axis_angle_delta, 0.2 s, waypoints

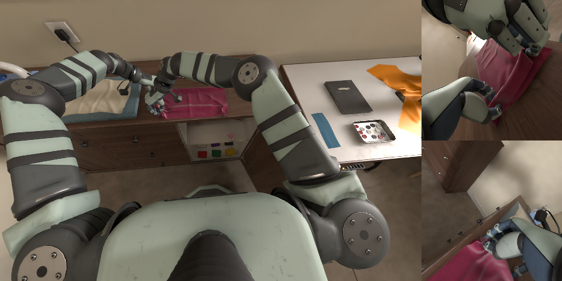R 502 179 834, 0 0 -100, -17 99 0, 0, tips 14 37 102, 20 48 105, 5 46 104, -9 36 47. L 618 198 811, 7 0 -100, -14 99 -1, 14, tips 13 -29 102, 19 -56 104, 5 -56 103, -8 -34 54. Camera 115 -4 1327, 42 -4 -91, -9 -100 0

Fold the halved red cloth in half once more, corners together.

right position: 0.0 0.0 0.0; gripper: 0.0; thumb: 0.1 1.0 -0.4; index: -0.2 -0.7 -0.3; middle: 0.0 -0.4 -0.2; ring: 0.0 0.0 0.0
left position: 0.1 -0.6 -0.5; rotation: 0.78 -0.62 0.06 0.4; gripper: 0.1; thumb: 0.0 -1.2 -0.3; index: 0.0 1.1 -0.2; middle: 0.0 1.0 -0.2; ring: 0.0 0.0 -0.4
